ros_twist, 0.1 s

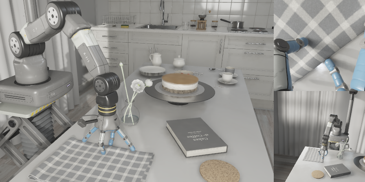R 428 -153 13, -1 -5 -100, 0 100 -5, 45, tips 0 -34 123, 90 0 114, 0 24 122, -92 0 112. Camera 741 -825 501, -28 89 -36, 96 30 0

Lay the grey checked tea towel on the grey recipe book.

twist: {linear: {x: 0.000, y: -0.013, z: 0.001}, angular: {x: 0.00, y: 0.00, z: 0.00}}
gripper: {position: 0.039}
thumb: {thumb_x: 0.000, thumb_y: 0.000, thumb_z: 0.000}
index: {index_x: 0.000, index_y: 0.000, index_z: 0.000}
middle: {middle_x: 0.000, middle_y: 0.000, middle_z: 0.000}
ring: {ring_x: 0.000, ring_y: 0.000, ring_z: 0.000}
